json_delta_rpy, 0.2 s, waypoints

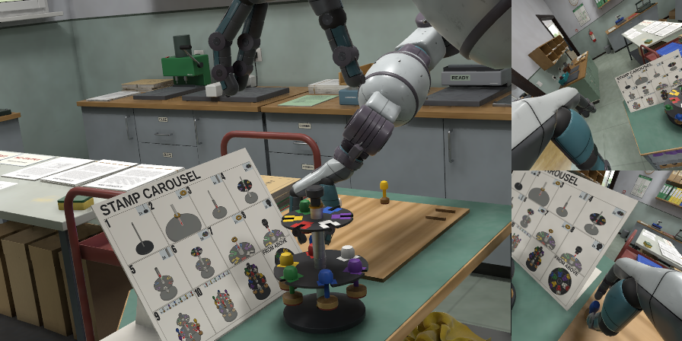R 698 15 68, 0 18 -98, 100 -1 0, 17, tips 21 32 154, 23 84 155, 9 54 93. L 511 605 489, 0 0 -100, -100 0 0, 119, tips 21 14 152, 30 -130 154, 6 -130 154. Base. Camera 241 1377 590, 38 -89 -25, -93 -37 -10

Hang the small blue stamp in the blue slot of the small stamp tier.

{"right": {"position": {"x": 0.5, "y": 0.2, "z": -1.5}, "grip": 0.10, "thumb": {"thumb_x": 0.0, "thumb_y": 5.0, "thumb_z": -0.5}, "index": {"index_x": 0.0, "index_y": -3.5, "index_z": 0.0}, "middle": {"middle_x": 0.0, "middle_y": 0.0, "middle_z": 0.1}}, "left": {"position": {"x": 0.2, "y": 0.1, "z": -0.2}}, "base": {"forward": -0.1, "left": 0.1, "turn_left": 0.0}}
